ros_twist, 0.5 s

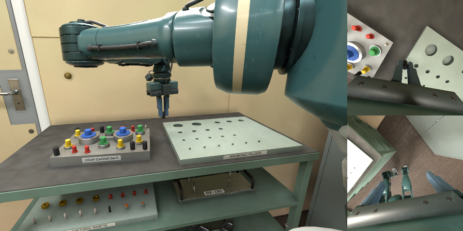R 341 -187 249, 0 0 -100, 0 -100 0, 110. L 358 485 98, 0 -1 -100, 75 -66 1, 13. Base. Camera -270 210 292, 90 33 -29, 34 -94 -1

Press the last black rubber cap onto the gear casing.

right_twist: {linear: {x: 0.000, y: 0.000, z: 0.000}, angular: {x: 0.00, y: 0.00, z: 0.00}}
right_gripper: {position: 0.110}
left_twist: {linear: {x: -0.053, y: 0.114, z: -0.024}, angular: {x: 0.01, y: 0.00, z: -0.14}}
left_gripper: {position: 0.011}
cmd_vel: {linear: {x: 0.000, y: 0.000}, angular: {z: 0.000}}
